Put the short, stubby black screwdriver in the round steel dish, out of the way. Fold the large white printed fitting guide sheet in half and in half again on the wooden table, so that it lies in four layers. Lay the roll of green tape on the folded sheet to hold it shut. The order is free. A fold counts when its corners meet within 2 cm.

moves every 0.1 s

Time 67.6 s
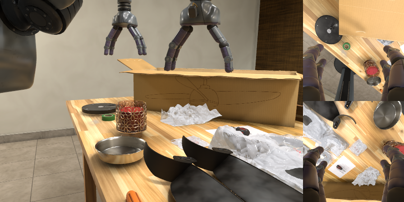C510 R534507434500600500408500538151t522413676i522587676m478587676r478413676e495428336 L469495543500600500593500462151t522588676i522412676m478412676r478588676e370417500

Rt500501500i500499500m500499500r500501500
R505505503500497500500t500509500i500491500m500491500r500509500 L492500500
R512512509500494500500t500512500i500488500m500488500r500512500 L481500500
R520520515500490500500t500511500i500489500m500489500r500511500 L469500501
R527526519500486500500t500508499i500490499m500490499r500510499 L459500502e461484501
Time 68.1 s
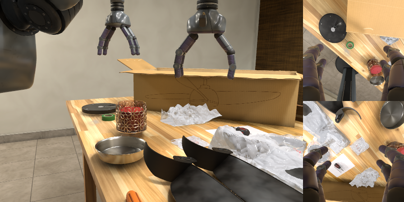C510 R541513439499600500404499527130t522425676i522575676m478575676r478425676e502430340 L458495543500600500592500462151t522588676i522412676m478412676r478588676e362414501

R531530522500484499500t500505500i500489500m500489500r500511500 L453500501e457484499
R532531523500483499500t500505500i500489500m500489500r500511500 L451499500e456487498
R532532522500483499500t500506500i500488500m500488500r500512500 L451499500e456491497
R532531522501484499500t500508500i500489500m500489500r500511500 L451499501e455495499
R532531523501484499500t500508500i500489500m500489500r500511500 L451500501e451505504
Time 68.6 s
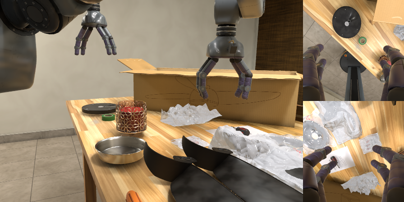C510 R559531451498600500400498495103t522435676i522557676m478557676r478443676e519445353 L432495543501600501592499462151t522588676i522412676m478412676r478588676e336407500

R532531524501484498500t500508500i500488500m500488500r500512500 L450500501e451507502
R531532525500485498500t500509500i500488500m500488500r500512500 L450500501
R530531526500486498500t500509500i500488500m500488500r500512500 L451499500e453511498
R529532528501489498500t500509500i500488500m500488500r500512500 L451499500e451518499
R527531530501491498500t500509500i500489500m500489500r500511500 L451500501e451525499
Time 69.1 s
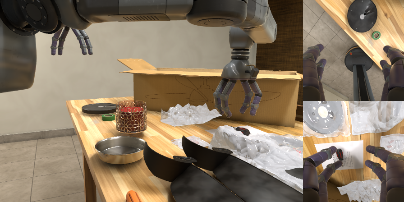C510 R575549465499600500405499470072t522449676i522540676m478540676r478460676e529472368 L404495543501600500592499462151t522588676i522412676m478412676r478588676e308413500

R523529531500494499500t500512500i500495500m500495500r500505500 L453500502e454528498
R520527531500496498500t500512500i500496500m500496500r500504500 L456500502e458530498
R516522527t500511500 L463499501e467526497
R511516520t500505499i500488498m500488498r500512498 L473500501
R507509512t500503500i500499500m500499500r500501500 L484499501
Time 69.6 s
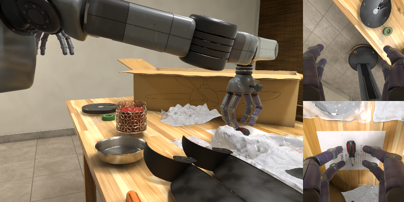C510 R584561479499600499406499465048t522464676i522531675m478531675r478469675e530492387 L384495543501600500592499462151t522588676i522412676m478412676r478588676e286428497

Rt500502500
hold
L500500500
R500499500500500500500
R499501501
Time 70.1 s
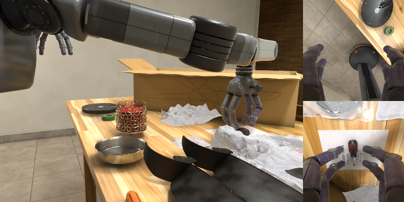C510 R584561480500600500406500465049t522465676i522534676m478534676r478466676e530493389 L384495543500600500593500462151t522588676i522412676m478412676r478588676e286428497

R499503502
R500505503
R500504503500501500500
R500504503
R499505502
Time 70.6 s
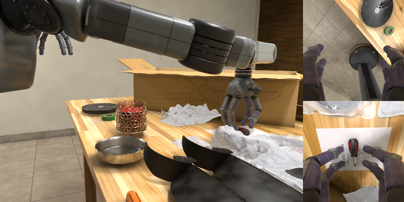C510 R584564481500600500406500466049t522465676i522534676m478534676r478466676e530494390 L384495543500600500593500462151t522588676i522412676m478412676r478588676e286428497

R499506500
R500506500
R500505500
R500505500
R500505500
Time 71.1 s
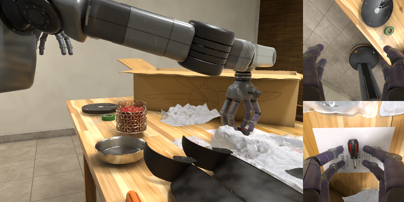C510 R584567481500600500406500466049t522465676i522534676m478534676r478466676e529495390 L384495543500600500593500462151t522588676i522412676m478412676r478588676e286428497

R500506500
R500506499
R500505499
R500500500
Ri500501500m500501500
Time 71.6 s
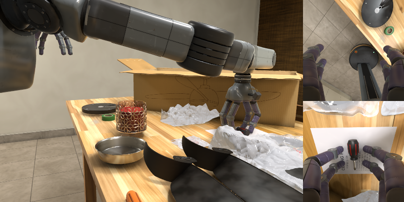C510 R584568481500600500406500466049t522465676i522534676m478534676r478466676e529495391 L384495543500600500593500462151t522588676i522412676m478412676r478588676e286428497

hold
hold
Rr500499500
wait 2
R500498499r500499500
R500496499t500505500i500495500m500495500r500504500
Rr500505500
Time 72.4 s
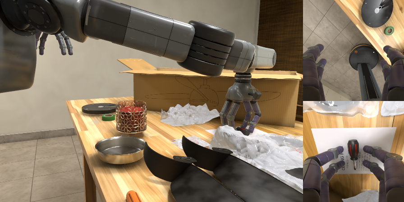C510 R584568481500600500406500466049t522466676i522534676m478534676r478466676e529495390 L384495543500600500593500462151t522588676i522412676m478412676r478588676e286428497

Rt500505500i500495500m500495500
Rt500505500i500495500m500495500r500505500
Rt500505500i500495500m500495500r500505500
Rt500505500i500495500m500495500r500505500
Rt500505500i500495500m500495500r500505500
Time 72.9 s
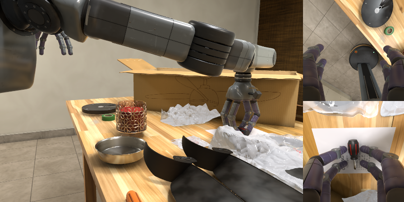C510 R584567481500600500406500466032t522475676i522526676m478526676r478474676e529495390 L384495543500600500593500462151t522588676i522412676m478412676r478588676e286428497

Rt500505500i500495500m500495500r500505500
Rt500505500i500495500m500495500r500505500
Rt500500501i500499500m500495500r500505500
Rt500499500m500495500r500505500
Rm500495500r500505500
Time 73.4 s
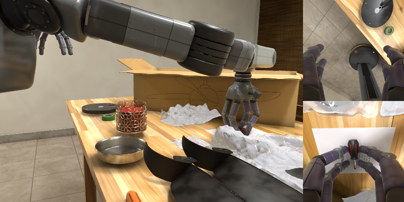C510 R584567481500600500406500466026t522478677i522523676m478519676r478481676e529495390 L384495543500600500593500462151t522588676i522412676m478412676r478588676e286428497

Rm500495500r500505500
Rm500495500r500505500
Rm500495500r500505500
Rm500495500r500505500
Rm500494500r500505500
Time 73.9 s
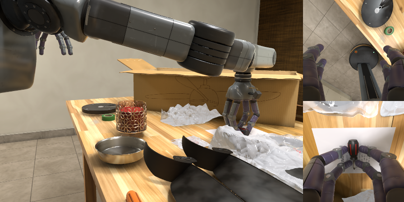C510 R584567481500600500406500466027t522477676i522523676m478512676r478488676e529495390 L384495543500600500593500462151t522588676i522412676m478412676r478588676e286428497

Rm500494500r500505500
Rt500502499i500497499m500498499r500502499
Rt500507498i500490497m500491496r500509496
R500500500t500512496i500483494m500485492r500515492
Rt500513495i500481493m500481490r500518491
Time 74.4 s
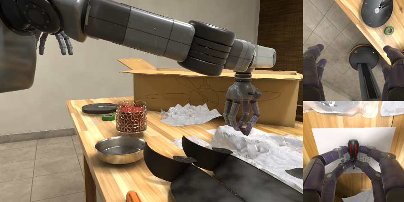C510 R584567481500600500406500466023t522479676i522522676m478510676r478490676e529495390 L384495543500600500593500462151t522588676i522412676m478412676r478588676e286428497

R500499500m500482491
R499495499
R498490497m500483492
R496484493t500509497i500486495m500488495r500512495
R494479489t500505499i500494499m500490496r500510496
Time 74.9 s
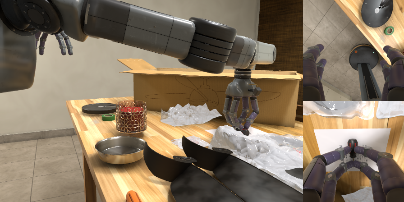C510 R583563479500600500406500466001t522488672i522508671m478506674r478494674e530493388 L384495543500600500593500462151t522588676i522412676m478412676r478588676e286428497

R491475481t500499501i500502501m500492497r500508497
R487475475t500500501i500501501m500490496r500510496
R486478472t500497503i500505504m500499501r500501501
R491488481t500499503r500502501
R497496494t500500502i500502503
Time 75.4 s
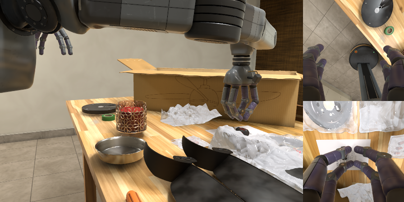C510 R578552468501600500406501466006t522487675i522512675m478508676r478492676e530479373 L384495543500600500593500462151t522588676i522412676m478412676r478588676e286428497

Rt500503501i500498502
Rt500504500i500496500
Rt500505500i500495500
Rt500505500i500495500
R500500501t500500501i500501500m500499499r500501499
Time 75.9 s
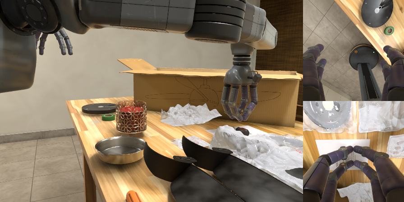C510 R577552468500600500406500466000t522492676i522509676m478509677r478492677e530480373 L384495543500600500593500462151t522588676i522412676m478412676r478588676e286428497

R503503506t500491501i500509500m500508500r500492500
R505506509t500485500i500520500m500520500r500480500
R505507510t500479499i500524499m500525499r500475499
R505505510t500481499r500480499
R504505510t500488499i500510499
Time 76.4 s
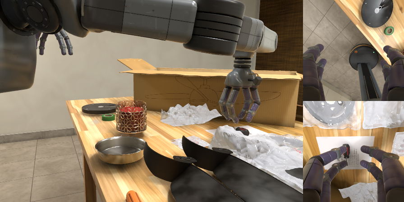C510 R580554472499600500406499465041t522471676i522531676m478530676r478470676e530486379 L384495543500600500593500462151t522588676i522412676m478412676r478588676e286428497

R505505510i500504500m500504500
R505506510
R505506510
R504507509
R503508508
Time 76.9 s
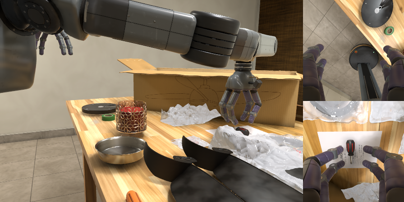C510 R582558478499600500406499466050t522466676i522534676m478534676r478466676e530491386 L384495543500600500593500462151t522588676i522412676m478412676r478588676e286428497

R503510506
R503512505
R502513504
R501514502
R500513501
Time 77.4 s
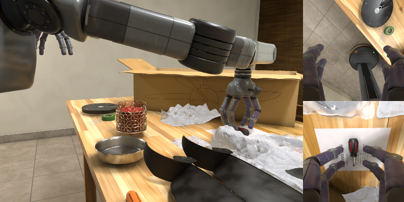C510 R584565480500600500406500466050t522466676i522534676m478534676r478465676e530494390 L384495543500600500593500462151t522588676i522412676m478412676r478588676e286428497

R500511501
R500506501
hold
hold
Rt500504500i500496500m500495500r500505500
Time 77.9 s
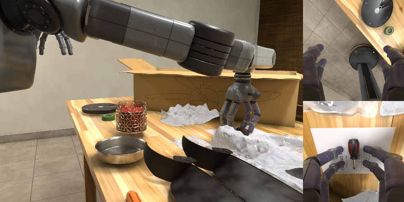C510 R584568481500600500406500466050t522466676i522534676m478534676r478466676e529495390 L384495543500600500593500462151t522588676i522412676m478412676r478588676e286428497

hold
Rt500504500i500496500m500495500
Rt500504500i500496500m500495500r500504500
Rt500504500i500496500m500495500r500504500
Rt500504500i500496500m500495500r500504500
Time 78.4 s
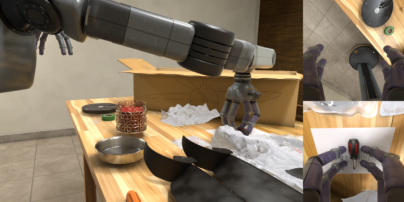C510 R584568481500600500406500466036t522473676i522528676m478526676r478473676e529495390 L384495543500600500593500462151t522588676i522412676m478412676r478588676e286428497

Rt500504500i500496500m500495500r500504500
Rt500504500i500496500m500495500r500504500
Rt500504500i500496500m500495500r500504500
Rt500504500i500496500m500495500r500504500
Rt500504500i500496500m500495500r500504500
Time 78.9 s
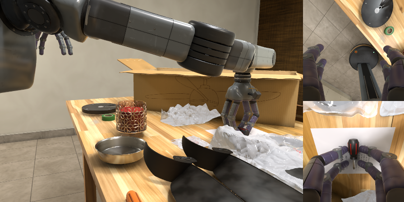C510 R584568481500600500406500466026t522478676i522524676m478519676r478478676e529495390 L384495543500600500593500462151t522588676i522412676m478412676r478588676e286428497

Rt500499500i500501500m500495500r500504500
Rm500495500r500504500
Rm500495500r500504500
Rm500495500r500504500
Rm500495500r500504500
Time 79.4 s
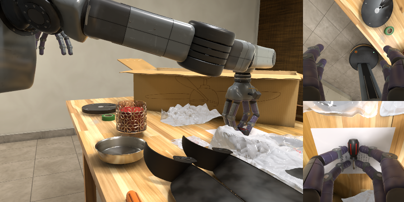C510 R584568481500600500406500466029t522477676i522525676m478512676r478484676e529495390 L384495543500600500593500462151t522588676i522412676m478412676r478588676e286428497

Rm500495500r500504500
Rm500495500r500504500
Rm500495500r500504500
Rt500502499i500497499m500496498r500503499
Rt500508497i500488496m500488494r500512495
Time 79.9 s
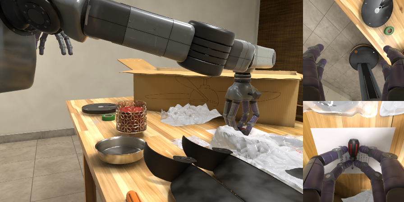C510 R584568481500600500406500466027t522477675i522524675m478508676r478486676e529495390 L384495543500600500593500462151t522588676i522412676m478412676r478588676e286428497

Rt500514495i500479492m500480489r500520490
Rt500516494i500477491m500477487r500523488
Ri500479492
Rm500478488
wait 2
R499491499
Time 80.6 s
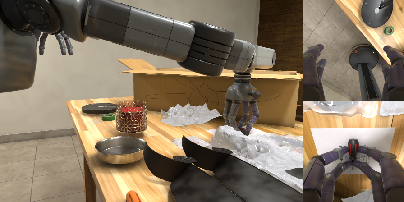C510 R584568481500600500406500466023t522479675i522521675m478507675r478488675e529495390 L384495543500600500593500462151t522588676i522412676m478412676r478588676e286428497

R498481497
R495477490
R491477481
R486476471
R481474465
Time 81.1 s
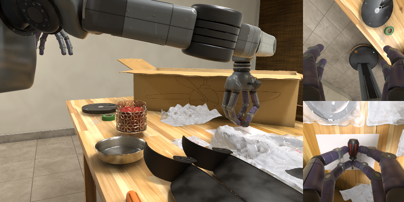C510 R580556473501600500406501466023t522479675i522521675m478507675r478488675e530486379 L384495544500600500593500462151t522588676i522412676m478412676r478588676e286428497

R476475465
R472478468
R465484471499500503500e489449473
R459489474498500504500e486458476
R456494478498500504500e486464482
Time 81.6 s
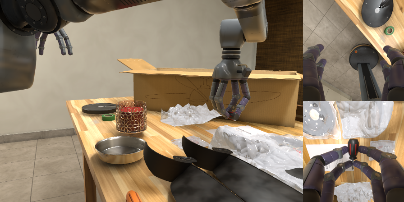C510 R562546456499600499406499465023t522479675i522521675m478507675r478488675e525457360 L384495543500600500593500462151t522588676i522412676m478412676r478588676e286428497

R453499480497500504500
R452500482497500505500
R452500483497500505500
R452500483497500504500
R451500483497500504500
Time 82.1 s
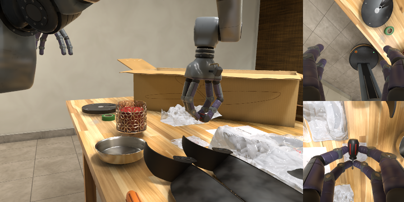C510 R536546445493600493406492466023t522479675i522521675m478507675r478488675e518442353 L384495543500600500593500462151t522588676i522412676m478412676r478588676e286428497

R451500484497501504500
R452500483497500504500
R452500483497500504500
R452500483497500504500m500479489r500521490
R452500484497500504500
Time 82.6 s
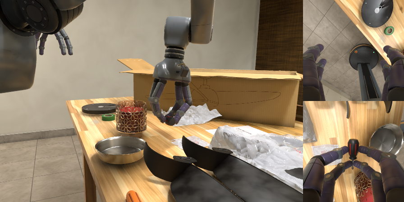C510 R509546436488599488407484467023t522479675i522521675m478507675r478488675e511433349 L384495543500600500593500462151t522588676i522412676m478412676r478588676e286429497

R452500484497500504500e492493493
R452501483498500504500e492496494
R454504483498500504500
R460513484498500503500
R469522487498500502500
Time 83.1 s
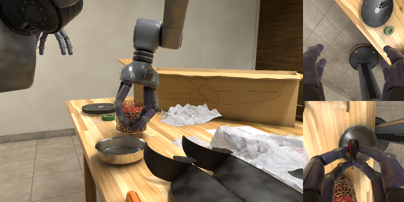C510 R483549426482597484408478467023t522479675i522521675m478507675r478488675e507430346 L384495543500600500593500462151t522588676i522412676m478412676r478588676e286428497

R480524490
R489520494
R496512497
hold
hold
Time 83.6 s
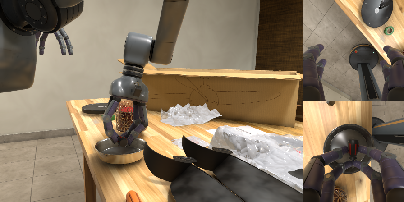C510 R477557423481597483408476468023t522479675i522521675m478507675r478488675e511432350 L384495543500600500592500462151t522588676i522412676m478412676r478588676e286428497

R500499500
R500500500
R501506498
R502513495
R502515495
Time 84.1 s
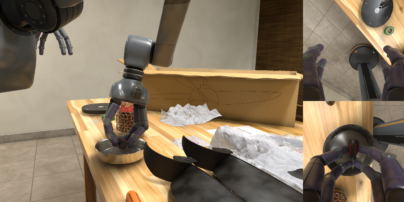C510 R478560422481597483408476468023t522479675i522521675m478507675r478488675e512433351 L384495543500600500593500462151t522588676i522412676m478412676r478588676e286428497

R501512497t500514495i500482494m500482492r500518492
R499507499t500506498i500492498m500492497r500508497
Rt500499500i500501500m500501500r500499500
R500500500t500498500i500502500m500501500r500498500
Rt500497500i500503500m500503500r500497500
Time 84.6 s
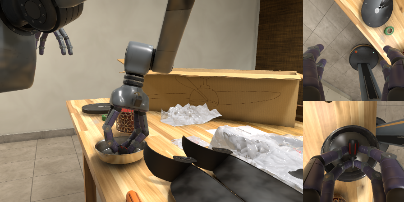C510 R478564421481597483408476468026t522478675i522523675m478509676r478486675e514435352 L384495543500600500593500462151t522588676i522412676m478412676r478588676e286428497

Rt500496500i500504500m500503500r500496500
Rt500492500i500509500m500517499r500484500
Rt500494500m500519500r500481500
Rt500498501i500504501r500480501
Rt500500501i500499501r500484502
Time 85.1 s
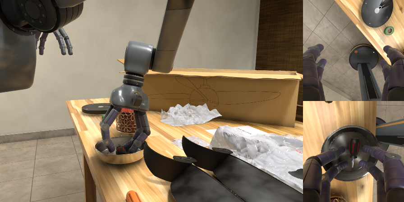C510 R478563421481597483408476468042t522470675i522531675m478527676r478474674e514434352 L384495543500600500593500462151t522588676i522412676m478412676r478588676e286428497

Rr500486502
hold
Rr500488503
hold
Rr500489504
R501501500
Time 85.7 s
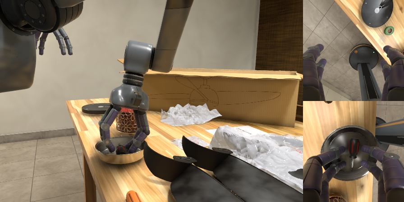C510 R477563421481597484408477467040t522470676i522529676m478529676r478470674e513434352 L384495543500600500593500462151t522588676i522412676m478412676r478588676e286428497

R503492501
R506480503t500497500i500503500m500503500r500487504
R512469508t500496500i500505500m500504500r500490501
R519464511500500500500i500504500m500504500r500499500
R531472515501500499500r500506498
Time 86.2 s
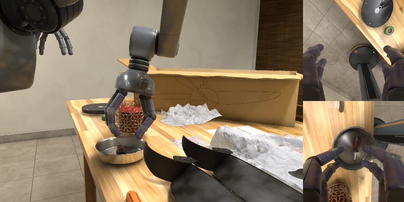C510 R483551424482597484408477468047t522467676i522533676m478533676r478457678e507429347 L384495543500600500593500462151t522588676i522412676m478412676r478588676e286428497

R541484518502500498500r500509498e501506497
R547494519502500498500e509512502
R548499519502500497500
R547500519503500497500
R547500518503500497500r500501500
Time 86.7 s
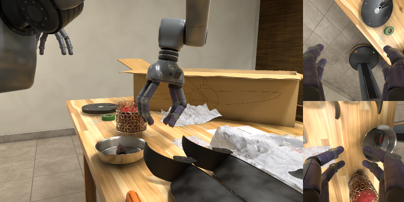C510 R508547435486598488407482467048t522467676i522533676m478534676r478466676e511434348 L384495543500600500592500462151t522588676i522412676m478412676r478588676e286428497

R547500518503500496500
R547501519503500496500
R548501519502500496500
R548501519503501496500
R547500518503500496500
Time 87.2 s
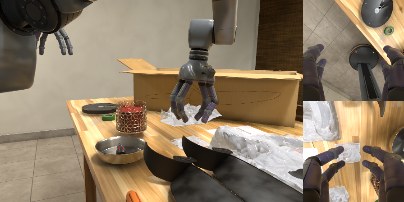C510 R535547445491599493406489467048t522467676i522533676m478534676r478466676e518443354 L384495543500600500593500462151t522588676i522412676m478412676r478588676e286428497

R547500518503500496500
R547500519503500496500
R547501519503500496500
R546502520503500496500
R545504523502500496500
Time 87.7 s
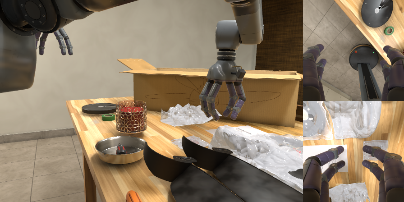C510 R561548456496600498406496466048t522466676i522533676m478534676r478466676e526457361 L384495543500600500593500462151t522588676i522412676m478412676r478588676e286428497

R542509527502500496500
R537515531
R529520533
R522522534e502544538
R515518529500500497500
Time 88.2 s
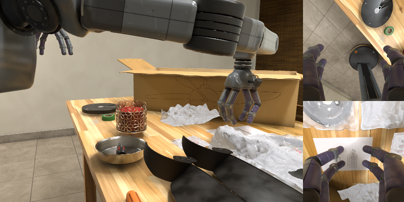C510 R580557472498600500406498466048t522466676i522533676m478534676r478466676e530487380 L384495543500600500592500462151t522588676i522412676m478412676r478588676e286428497

R510512521
R505506511
R502501504
hold
hold
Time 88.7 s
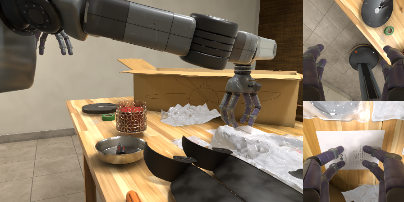C510 R583560478500600499406500466048t522466676i522533676m478534676r478466676e530491387 L384495543500600500593500462151t522588676i522412676m478412676r478588676e286428497

R502507505
R504515510501501500500
R503517508
R502514503
R500511501
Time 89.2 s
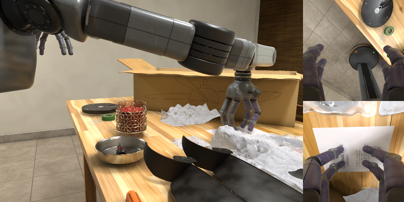C510 R584567481500600500406500467048t522466676i522533676m478534676r478466676e529495390 L384495544500600500593500462151t522588676i522412676m478412676r478588676e286428497

R499508500
hold
hold
Rt500501500
Rt500505499i500494499m500494499r500507499
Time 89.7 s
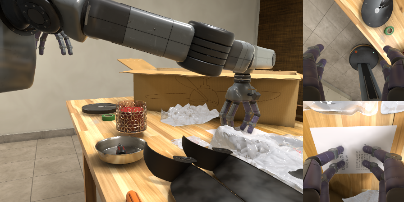C510 R584568481500600500406500467047t522467676i522533676m478534676r478466676e529495391 L384495543500600500593500462151t522588676i522412676m478412676r478588676e286428497

R500503500t500509498i500488497m500488497r500513497
Rt500511497i500484496m500484496r500516496
Rt500497501i500503501m500503501r500498501
Rt500496502i500507503m500505503r500494503
Rt500494502i500510504m500508503r500491503
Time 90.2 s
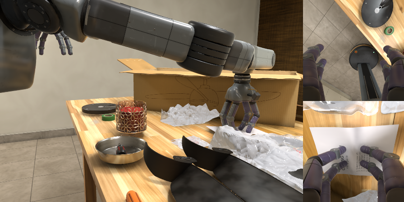C510 R584568481500600500406500467037t522472676i522528675m478527675r478472676e529495390 L384495543500600500593500462151t522588676i522412676m478412676r478588676e286428497

Rt500496502
Rt500502500i500498500m500498500r500503500
Rt500507498i500493498m500492498r500510498
R500503499t500511497i500487496m500486496r500515496
Rt500514496i500482495m500481494r500520494
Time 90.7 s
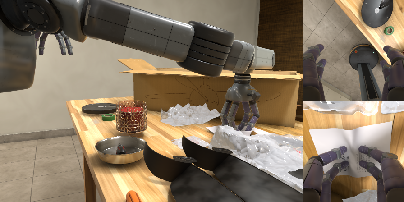C510 R584569481500600500406500467024t522477675i522520673m478523674r478479674e529495390 L384495543500600500593500462151t522588676i522412676m478412676r478588676e286428497

Rr500515495
Rt500506498i500494499m500488497r500509497
Rt500502500i500500501m500495500r500501501
R500502500t500500501i500503502m500498501r500498502
Rt500499501i500504502m500501501r500497502
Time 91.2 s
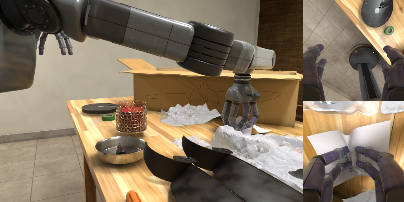C510 R584569481500600501406500467012t522482674i522514673m478516674r478486673e529495390 L384495543500600500593500462151t522588676i522412676m478412676r478588676e286428497

Rt500499501i500504502m500501501r500497502
Rt500499501i500504502m500502501
Rt500499501i500504502r500498501
Rm500503502r500498501
hold
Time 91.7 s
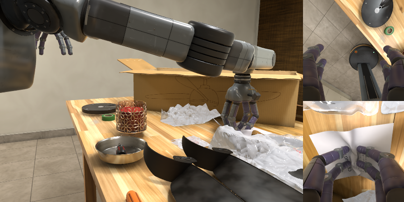C510 R584569481500600501406500467017t522481675i522518675m478517674r478483675e529495390 L384495543500600500593500462151t522588676i522412676m478412676r478588676e286428497

hold
hold
Rt500499501
Ri500502501
hold
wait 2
